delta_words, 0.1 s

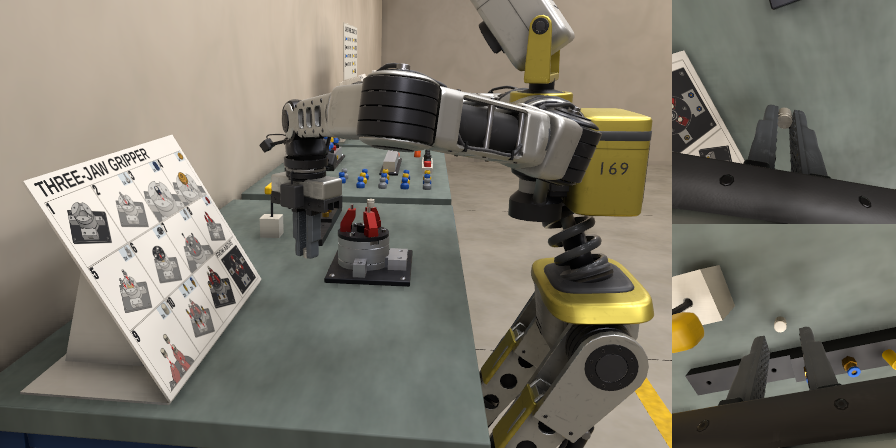R -86 336 1445, 0 100 0, 14 0 99, 30. L -49 305 980, -1 100 0, 79 1 -62, 13. Base. Camera 1257, 0 26 97, 100 0 0

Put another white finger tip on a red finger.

L right 16 up 33 away 21 tipaway 0 close 13
